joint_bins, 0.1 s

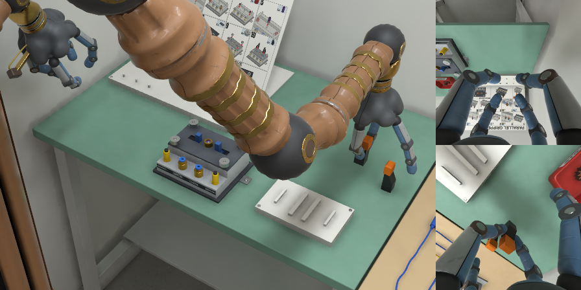R joints 30 30 -43 69 20 -91 2, 727 -287 91, 0 0 -100, 99 14 0, 17, tips 0 -17 178, 115 0 177, 0 20 178, -116 0 177. L joints 9 -37 3 144 3 -79 -48, 380 303 221, 46 7 -88, -72 61 -33, 50, tips 0 35 179, 35 0 179, 0 -35 179, -34 0 179. Torso joints 645. Base. Camera -348 -800 1102, 56 50 -66, 67 -74 0

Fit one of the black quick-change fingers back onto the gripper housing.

128 125 128 139 126 120 132 3 128 128 128 128 128 128 128 128 128 128 128 128 128 128 128 128 128 128 128 64 128 128 128 128 128 128 128 128 128 128 128 128 128 128 128 128
